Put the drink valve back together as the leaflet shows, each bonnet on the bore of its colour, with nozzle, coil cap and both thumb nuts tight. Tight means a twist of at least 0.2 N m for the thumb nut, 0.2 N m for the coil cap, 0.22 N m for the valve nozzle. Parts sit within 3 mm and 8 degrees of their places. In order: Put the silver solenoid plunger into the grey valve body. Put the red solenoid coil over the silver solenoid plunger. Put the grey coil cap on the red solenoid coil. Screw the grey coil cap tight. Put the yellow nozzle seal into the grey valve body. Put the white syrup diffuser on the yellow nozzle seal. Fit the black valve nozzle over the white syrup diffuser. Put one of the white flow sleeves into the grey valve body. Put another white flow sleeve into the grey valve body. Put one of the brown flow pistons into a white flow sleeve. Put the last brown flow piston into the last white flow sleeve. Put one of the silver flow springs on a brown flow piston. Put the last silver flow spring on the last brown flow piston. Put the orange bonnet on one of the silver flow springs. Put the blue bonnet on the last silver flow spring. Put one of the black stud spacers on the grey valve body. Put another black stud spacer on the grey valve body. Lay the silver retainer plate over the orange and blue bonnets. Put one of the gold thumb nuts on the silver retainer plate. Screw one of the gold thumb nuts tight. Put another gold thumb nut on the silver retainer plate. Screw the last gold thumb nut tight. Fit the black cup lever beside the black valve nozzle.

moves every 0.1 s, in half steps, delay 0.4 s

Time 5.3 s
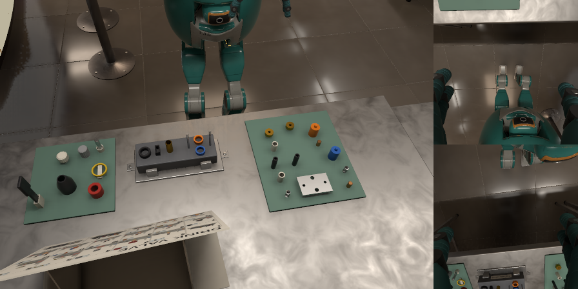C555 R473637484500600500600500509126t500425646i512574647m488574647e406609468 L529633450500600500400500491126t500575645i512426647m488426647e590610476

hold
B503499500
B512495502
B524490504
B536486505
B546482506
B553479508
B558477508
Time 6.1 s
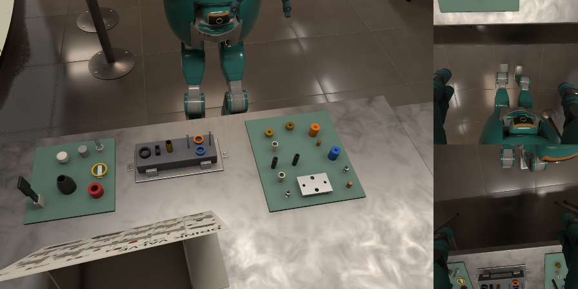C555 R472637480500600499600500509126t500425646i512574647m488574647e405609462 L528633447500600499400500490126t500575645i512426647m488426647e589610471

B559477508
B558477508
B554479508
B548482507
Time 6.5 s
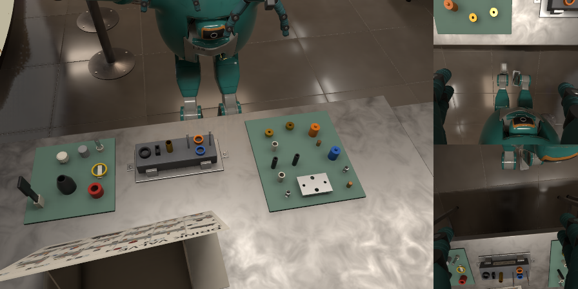C555 R467637455500600500599500512126t500425646i512574647m488574647e401609437 L524633424500600500401500488126t500575645i512426647m488426647e584610450

B539485506
B529488504
B517493503
hold
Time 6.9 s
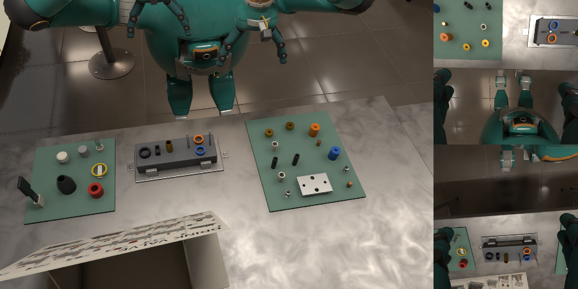C555 R462637429500600500599500514126t500425646i512574647m488574647e397609410 L520633399500600500401500486126t500575645i512426647m488426647e580610428

hold
hold
hold
hold
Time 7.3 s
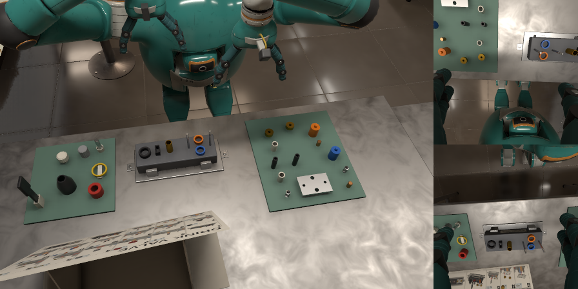C555 R460637420500600500599500515126t500425646i512574647m488574647e395609401 L518634390500600500401500485126t500575645i512426647m488426647e578610420

hold
hold
hold
hold
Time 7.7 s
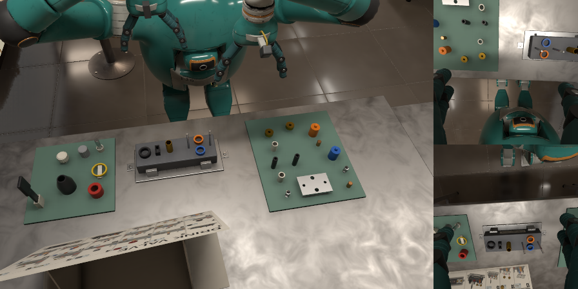C555 R461637421500600500599500515126t500425646i512574647m488574647e395609401 L519633391500600500401500485126t500575645i512426647m488426647e578610420

hold
hold
hold
hold
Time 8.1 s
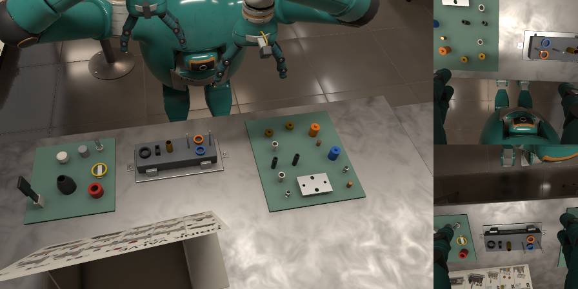C555 R461637421500600500599500515126t500425646i512574647m488574647e395609401 L519633391500600500401500485126t500575645i512426647m488426647e578610420

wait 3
R497502497500498500500t500501500i500499500m500499500
R491506494500494500500t500510500i500490500m500490500e484500509
R484510488500486500500t500512500i500488500m500488500e472500515
R479514483500480500500t500511499i500489499m500489499e471510510
R470522477500472500500t500508499i500490499m500490499e463522509
R463526472500468500500t500506500i500489500m500489500e453522517
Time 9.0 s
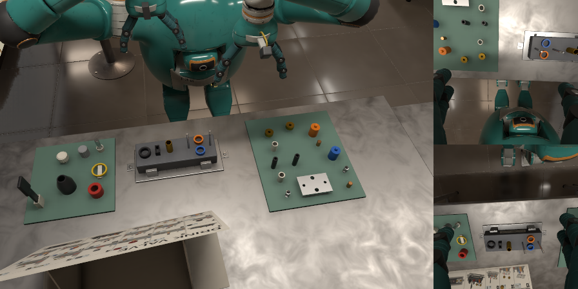C555 R460638420500600500599500517125t500428646i512570647m488570647e394609401 L519633391500600500401500485126t500575645i512426647m488426647e578610420

R460526469500466500500t500506500i500488500m500488500e451524520
R460528469500464500500t500506500i500488500m500488500
R460528469500464500500t500507500i500490500m500490500
R460528469498464500500t500508500i500495500m500495500
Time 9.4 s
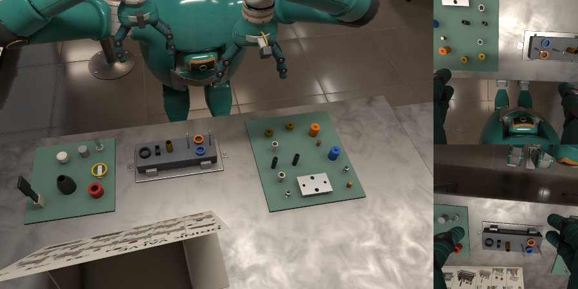C555 R455641416500600500594500533099t500440645i512557646m488557646e388611403 L519633391500600500401500485126t500575645i512426647m488426647e578610420

R460528469498464502500t500509500i500496500m500496500
R459526471500464502500t500505500i500499500m500499500
R461526471500464500500t500504500i500493500m500493500
R459526471500464500500t500500499i500499500m500499500
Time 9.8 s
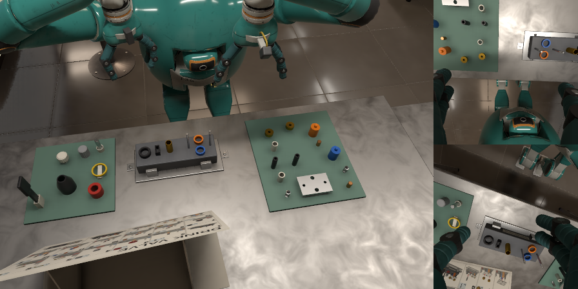C555 R446647410501600501582499557079t500448646i512544647m488544647e378618407 L519633391500600500401500485126t500575645i512426647m488426647e578610420

R459526471500464500500t500501500i500499500m500499500
R460528469498464500500t500503500i500502500m500502500
R460528469498464502500
R460526469500464502500
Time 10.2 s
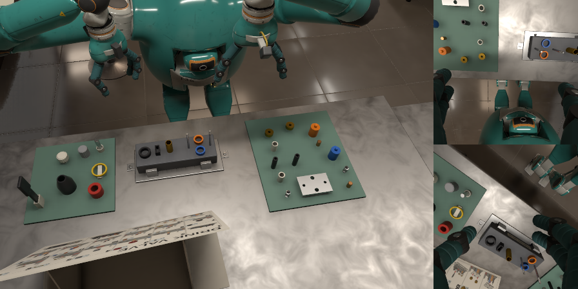C555 R436654402500600500561499579067t500455645i512539647m488539647e368626413 L519633391500600500401500485126t500575645i512426647m488426647e578610420

R462526469500464500500
R462528469500464500500
R459528471498464500500
R457528470498464500500
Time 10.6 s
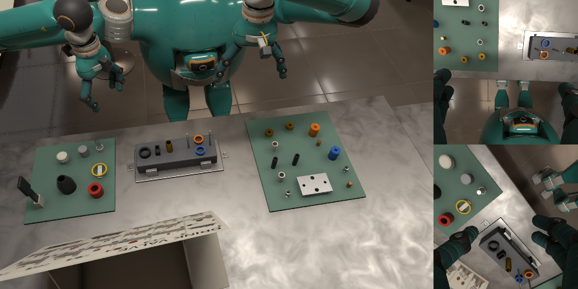C555 R427660396500600500538500592066t500458645i512540647m488540647e362629420 L519633391500600500401500485126t500575645i512426647m488426647e578610420

R460526469500464502500
R462526469500466502500
R467524474498470500500
R474518480498476500500
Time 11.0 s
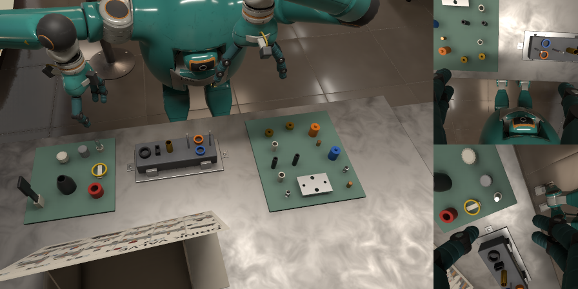C555 R418666389501600500512500599066t500458645i512541647m488541647e358630427 L519633391500600500401500485126t500575645i512426647m488426647e578610420

R484510488500484500500
R491506492500490500500
R495504495
hold
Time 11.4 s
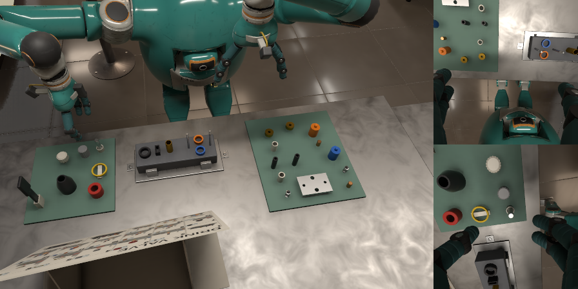C555 R411671383500600500489500599066t500458645i512541647m488541647e356630431 L519633391500600500401500485126t500575645i512426647m488426647e578610420

hold
hold
E492500
E468500
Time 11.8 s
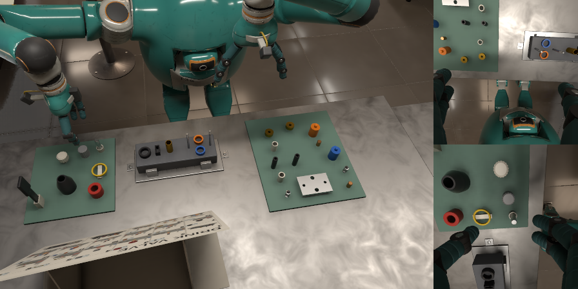C555 R410672382500600500485500599066t500458645i512541647m488541647e355630431 L519633391500600500401500485126t500575645i512426647m488426647e578610420

E435500
E405500
E388500
E390500
E410500
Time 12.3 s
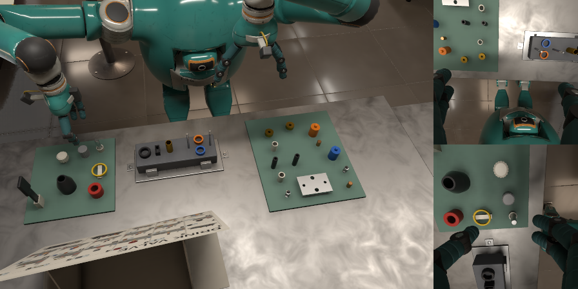C555 R410672382500600500485500599066t500458645i512541647m488541647e355630431 L519633391500600500401500485126t500575645i512426647m488426647e578610420

E443500
hold
hold
hold
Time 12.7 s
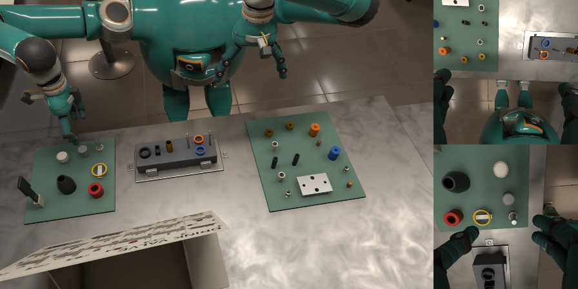C555 R410672382500600500485500599066t500458645i512541647m488541647e355630431 L519633391500600500401500485126t500575645i512426647m488426647e578610420

hold
hold
hold
R501502502t500504500i500496500m500496500
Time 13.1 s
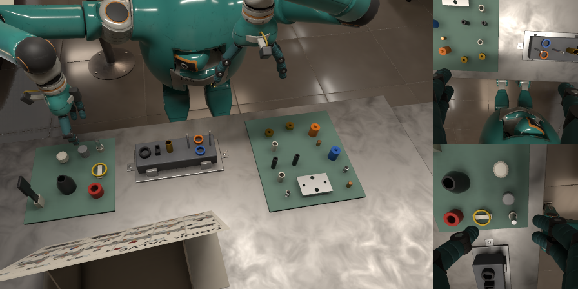C555 R410672382500600500485500599066t500458645i512541647m488541647e355630431 L519633391500600500401500485126t500575645i512426647m488426647e578610420

R504506503t500512500i500488500m500488500
R507512505t500512500i500488500m500488500
R510518506t500512500i500488500m500488500
R513524509t500512500i500488500m500488500
R514528511t500503499i500498499m500498499
R514530511t500512497i500491498m500491498
R514532511t500503500i500498500m500498500
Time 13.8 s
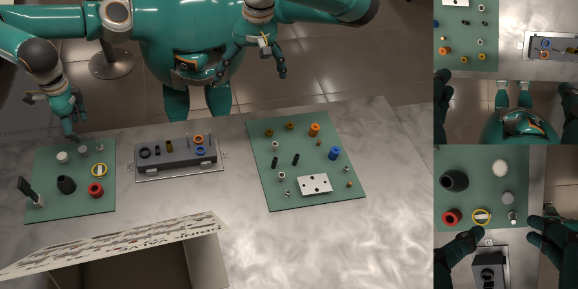C555 R411674383500600500485500599045t500469646i512530647m488530647e355630431 L519633391500600500401500485126t500575645i512426647m488426647e578610420

R512534507t500510497i500492498m500492498
R509534505t500499501i500499501m500499501e500500500
R504536504t500504499i500496499m500496499
R502534504t500512496i500490497m500490497
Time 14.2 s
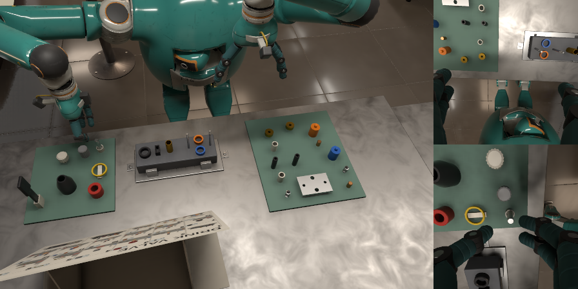C555 R414680385500600500485500599025t500480644i512521646m488521646e355631431 L519633391500600500401500485126t500575645i512426647m488426647e578610420

R500530500t500501500i500499500m500499500
R500524500t500505498i500495499m500495499
R500516500t500491504i500506503m500506503
R500510500
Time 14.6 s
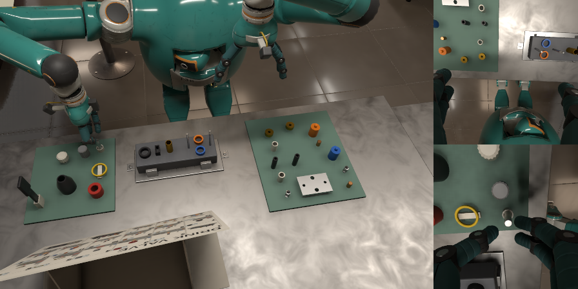C555 R415688386500600500485500599016t500484644i512517645m488517645e355632431 L519633391500600500401500485126t500575645i512426647m488426647e578610420

hold
hold
hold
hold
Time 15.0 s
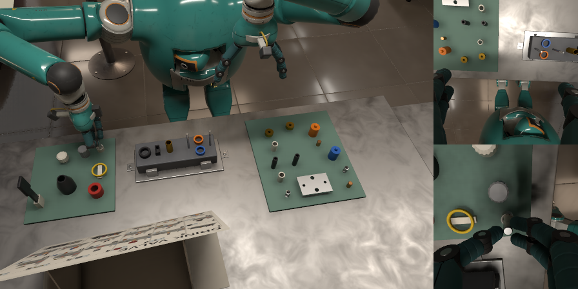C555 R416692386500600500485500599009t500488643i512514645m488514645e355632431 L519633391500600500401500485126t500575645i512426647m488426647e578610420

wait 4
Rt500505500i500494500m500494500
hold
Rt500506500i500494500m500494500
Rt500506500i500494500m500494500
Rt500505500i500494500m500494500
